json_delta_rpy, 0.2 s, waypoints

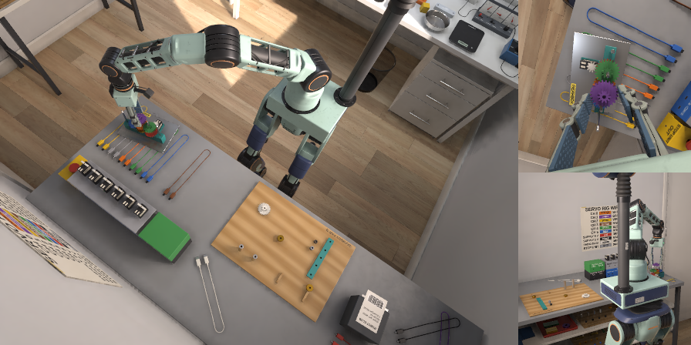R 428 -472 141, 0 0 -100, 79 61 0, 50. Base. Camera 781 187 1173, -39 -14 -91, -56 82 11

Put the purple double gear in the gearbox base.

{"arm": {"position": {"x": 0.0, "y": 0.0, "z": -7.5}, "grip": 0.32}, "base": {"forward": -0.1, "left": 0.1, "turn_left": 0.0}}
